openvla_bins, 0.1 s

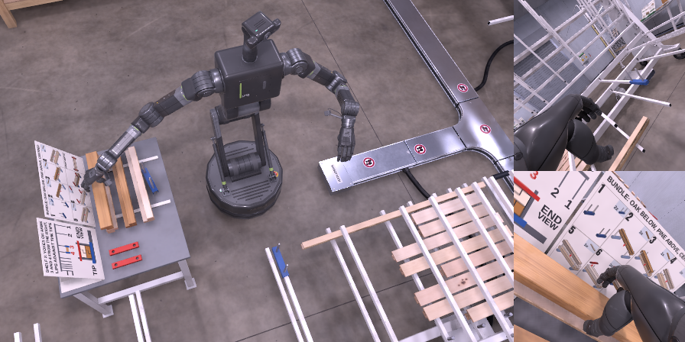R -806 79 2167, -5 44 90, -94 27 -19, 72, tips 15 3 124, 23 90 126, 6 90 125, -10 41 64, -22 40 58. L 395 -80 2056, -7 74 67, 9 -67 74, 60, tips 15 -9 124, 21 -84 125, 4 -84 125, -12 -85 122, -27 -87 109. Base. Camera 2116, 5 -46 -89

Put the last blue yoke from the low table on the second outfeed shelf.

129 119 111 128 128 128 193 128 128 128 128 128 128 128 128 128 128 128 128 128 128 128 128 128 128 128 128 128 158 128 128 128 128 128 128 128 128 128 128 128 128 128 128 128 128 128 128
